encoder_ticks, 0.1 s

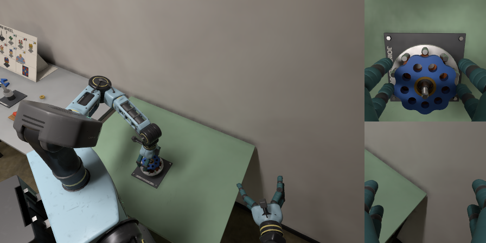R joints 11 27 25 114 87 -78 24, 518 -277 314, 66 72 -20, 72 -55 42, 112, tips 19 -66 131, 19 66 131, -19 66 131, -19 -66 131. L joints 84 49 -103 128 -102 87 106, 332 168 84, -6 14 -99, 91 43 0, 80, tips 19 48 131, 19 -48 132, -19 -50 131, -19 50 131. Torso joints 730. Base. Camera 98 -368 997, 42 52 -75, 80 -60 3
2172,2352,2336,3350,3035,1164,2324,112,19,-66,131,19,66,131,-19,66,131,-19,-66,131,3001,2608,873,3506,882,3039,3251,80,19,48,131,19,-48,132,-19,-50,131,-19,50,131,730,0,0,2048

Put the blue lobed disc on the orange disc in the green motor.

2172,2352,2336,3349,3036,1163,2324,112,19,-66,131,19,66,131,-19,66,131,-19,-66,131,2990,2604,864,3496,866,3029,3250,80,19,48,131,19,-48,132,-19,-31,131,-19,31,131,730,0,0,2048
